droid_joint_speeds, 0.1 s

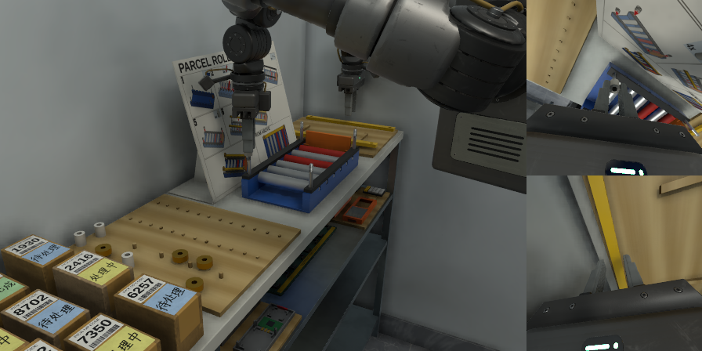R joints 101 21 -133 47 -67 29 -76, 677 -382 879, 2 -7 -100, -27 96 -7, 32. L joints 114 27 -117 107 -69 16 26, 514 212 940, 0 0 -100, 62 -79 0, 16. Torso joints 680. Camera -162 825 1247, 66 -64 -38, -70 -72 0

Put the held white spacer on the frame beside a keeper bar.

[0.01, 0.00, 0.01, 0.01, -0.01, -0.01, 0.01, 0.71, -0.07, 0.26, 0.05, 0.20, 0.18, -0.25, 0.01, 0.93, 0.000]
